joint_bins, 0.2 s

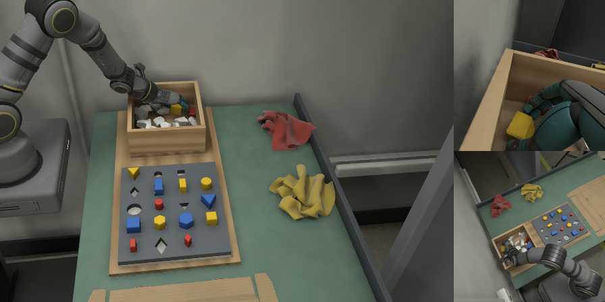R joints -35 39 6 114 54 -33 9, 486 289 42, 27 44 -86, 92 -39 8, 39, tips 13 13 105, 18 65 105, 4 66 105. Torso joints 504. Base. Camera 421 -851 897, 15 72 -67, 99 -16 5

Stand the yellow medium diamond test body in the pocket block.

128 129 128 128 127 128 129 126 128 128 128 128 128 128 128 128 128 128 128 128 128
